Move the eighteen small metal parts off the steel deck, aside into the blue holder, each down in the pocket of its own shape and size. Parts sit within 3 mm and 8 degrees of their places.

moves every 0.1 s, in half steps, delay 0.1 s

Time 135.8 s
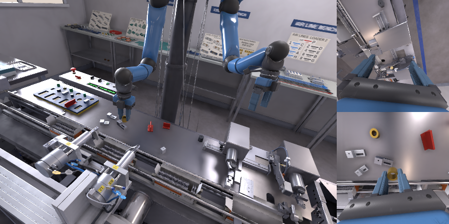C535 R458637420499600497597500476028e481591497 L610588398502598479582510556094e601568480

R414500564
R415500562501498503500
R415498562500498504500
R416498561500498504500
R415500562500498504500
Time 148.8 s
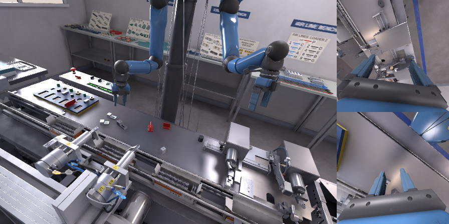C535 R448642456492600496592509538040e491595526 L610588398503598479582510556094e601568480

R601500462500478496500
R601498462500478496500
R602498458500476496500
R603498457500476496500
R603500461502476496500
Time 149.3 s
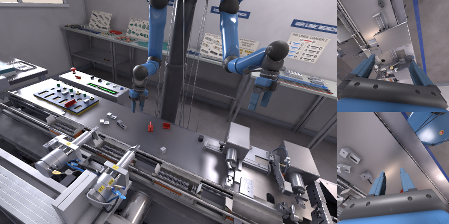C535 R475642445495600495582507558040e489595527 L610588398503598479582510556094e601568480

R604502464502476496500
R605500462502478496500
R604498459502478496500
R604498459502478496500
R603500461502478496500
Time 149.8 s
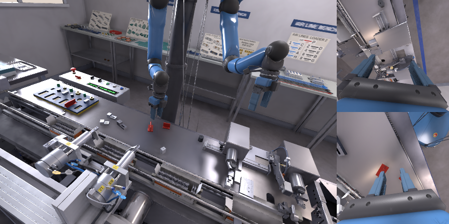C535 R503642434497600497568504574040e489595516 L610588398503598479582510556094e601569480

R601500462502476496500
R601500462502476496500
R599500461503478497500
R597502460503478499500
R598504459501478498500
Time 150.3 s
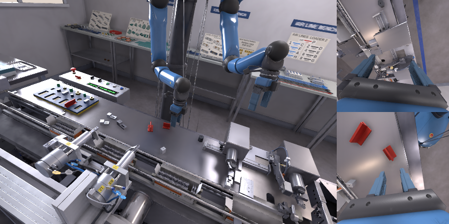C535 R531643424499600499550501586040e498591499 L610588398503598479582510556094e601569480

R600506458501480498500
R601508460501484498500
R598510463501488498500
R582510469
R562508475500498500500
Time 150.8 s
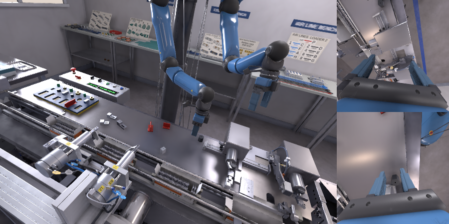C535 R557646413500600500537500593040e513582482 L610588398503598479582510556094e601569480

R537504486
R516500494
R505500498
hold
hold
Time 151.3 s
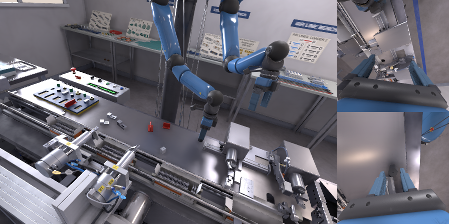C535 R565647410499600500536500593040e520575475 L610588398503598479582510556094e601569480

hold
R497512501
R497526501
R500526500498500499500
R500520500
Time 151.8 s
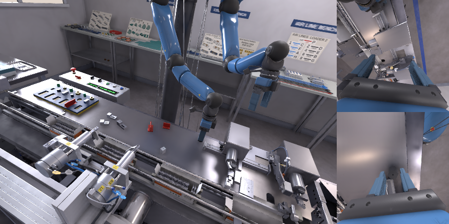C535 R564650410500600500536500593040e520575475 L610588398503598479582510556094e601569480

hold
R500502500
hold
hold
R500498500500500500460
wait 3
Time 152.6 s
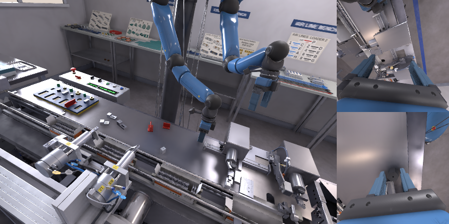C535 R564652410500600500536500593040e520575475 L610588398503598479582510556094e601569480

hold
hold
R500498500
R500484500
R500468500
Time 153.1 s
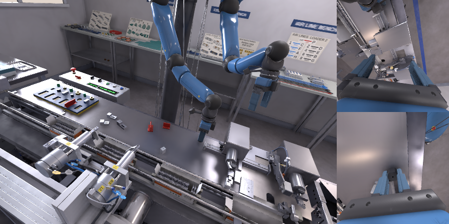C535 R564652410500600500536500593025e520575475 L610588398503598479582510556094e601569480

R499456502
R498452504
R499466502
R500484500
R500494500
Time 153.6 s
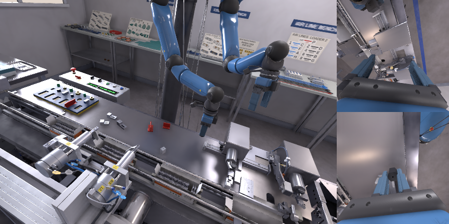C535 R564642411500600500536500593025e519576476 L610588398503598479582510556094e601568480

hold
R500498500
hold
R495498502
R476496509
R451494517501502498500
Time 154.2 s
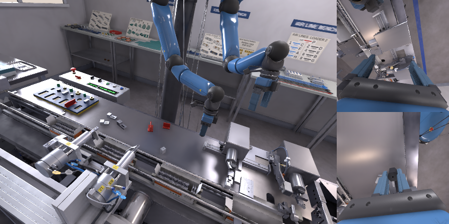C535 R564642410500600500536500593025e519576477 L610588398503598479582510556094e601568480

R425492525501504498500
R409490531502506501500
R402490532502510501500
R400490532502514501500
R402494532502518501500
